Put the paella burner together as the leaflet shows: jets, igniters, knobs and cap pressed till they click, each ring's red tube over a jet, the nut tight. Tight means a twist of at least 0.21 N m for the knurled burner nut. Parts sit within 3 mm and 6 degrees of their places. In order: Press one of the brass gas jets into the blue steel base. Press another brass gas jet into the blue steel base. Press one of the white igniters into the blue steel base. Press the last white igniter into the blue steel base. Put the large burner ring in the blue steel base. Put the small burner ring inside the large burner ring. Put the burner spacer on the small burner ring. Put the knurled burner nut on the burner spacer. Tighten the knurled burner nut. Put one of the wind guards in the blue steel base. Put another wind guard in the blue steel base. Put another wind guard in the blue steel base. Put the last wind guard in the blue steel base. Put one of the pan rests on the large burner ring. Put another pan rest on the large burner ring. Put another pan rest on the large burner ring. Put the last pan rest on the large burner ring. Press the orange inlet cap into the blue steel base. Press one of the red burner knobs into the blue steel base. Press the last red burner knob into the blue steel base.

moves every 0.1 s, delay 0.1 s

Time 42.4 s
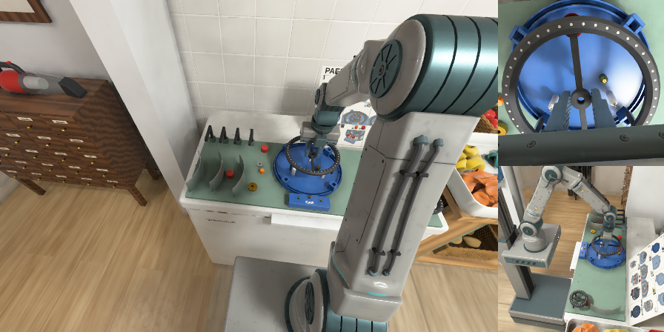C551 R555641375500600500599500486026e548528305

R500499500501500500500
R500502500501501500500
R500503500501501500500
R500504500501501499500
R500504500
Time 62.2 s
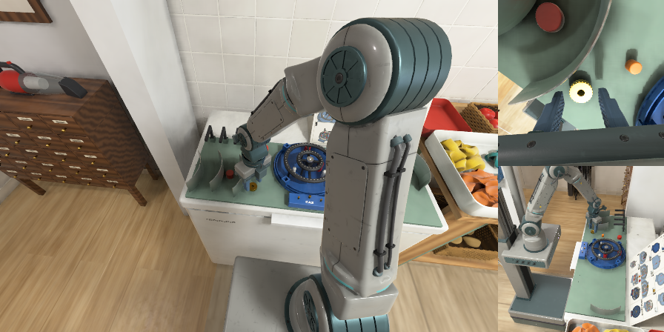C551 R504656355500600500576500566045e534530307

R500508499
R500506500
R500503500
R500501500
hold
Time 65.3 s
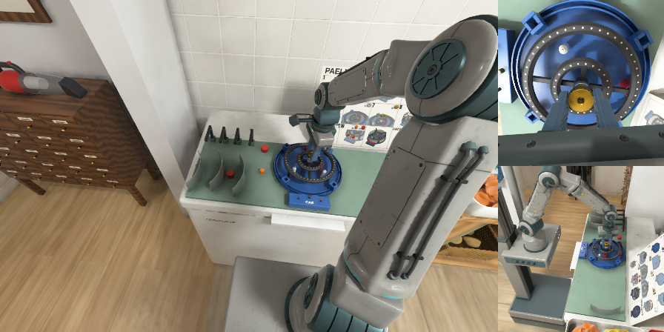C551 R555640375500600500491500600030e559529303

R500506500
R500505500
hold
hold
R500501500500523500500
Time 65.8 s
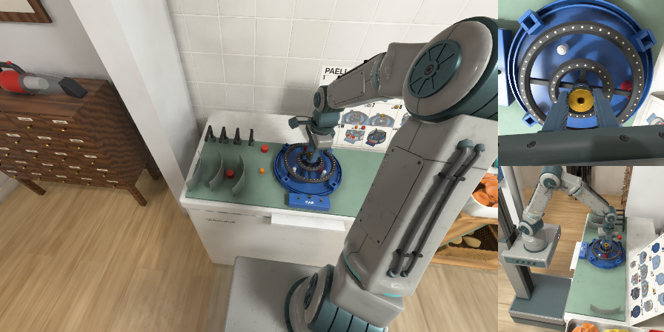C551 R555642375500600500491500600030e560530305

R500501500500546500500
R500501500500555500500
R500501500500555500500
R500501500500555500500
R500501499500556500500
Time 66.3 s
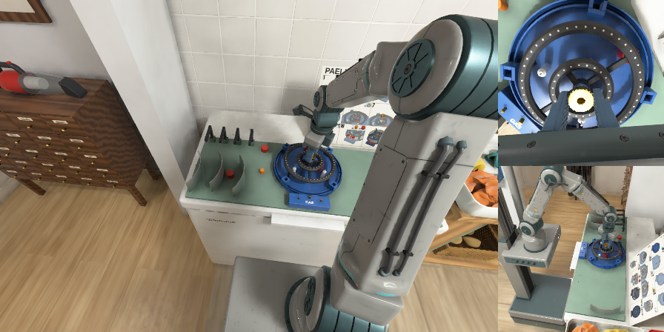C551 R555642375500600501575500566030e553529305

R500501499500556501500
R500501499500555501500
R500501499500555500500
R500501499500555500500
R500501499500555501500
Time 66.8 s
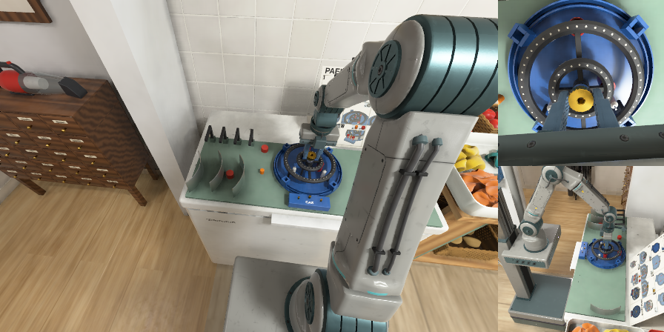C551 R555642375500600501595500469030e547529306

R500501499500555501500
R500501499500555500500
R500501499500555501500
R500501499500555501500
R500501500500555500500
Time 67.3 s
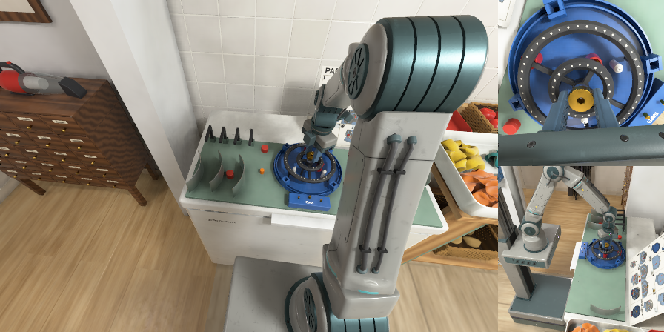C551 R555642375500600500532500405030e542529306

R500501500500555500500
R500501500500555500500
R500501500500555500500
R500501500500555500500
R500501500500555500500
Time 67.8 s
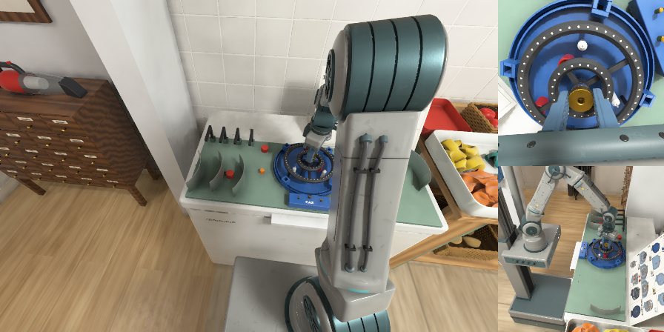C551 R555642375500600500435500424030e535530308

R500501500500551500500
R500501500500532500500
R500501500500512500500
hold
hold
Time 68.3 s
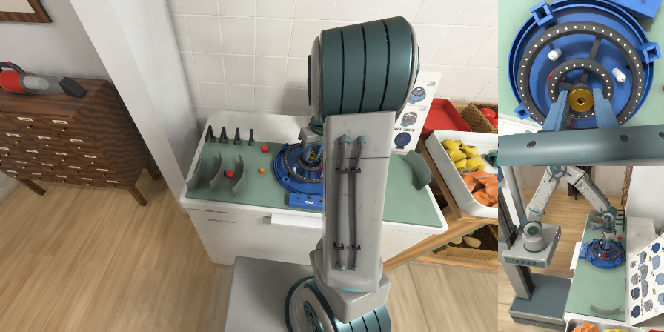C551 R555642375500600500404500473030e530531309

R500501500500499500515
R500501500500499500511
hold
hold
R501500500500497500500
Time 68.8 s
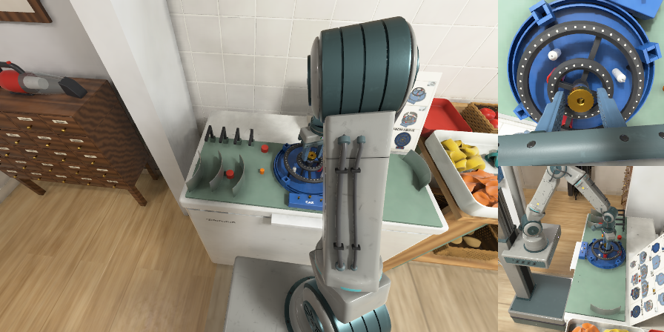C551 R555642375500600500404500473041e530531309

R501500500500479500500
R500500500500458500500
R500500500500449500500
R500500500500448500500
R500500500500448501500
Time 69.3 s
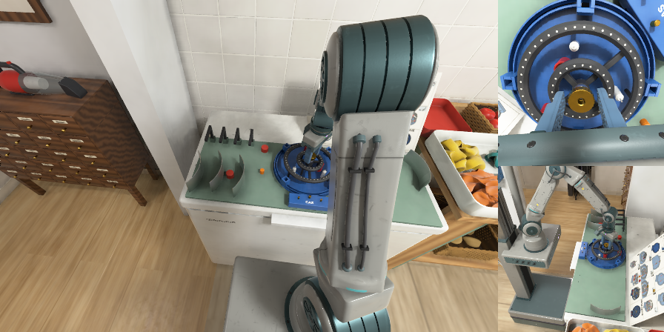C551 R555643375501600500445500417041e535530308

R500499500500448501500
R500499500500448500500
R499500500500448500500
R500500500500448500500
R500500500500448500500
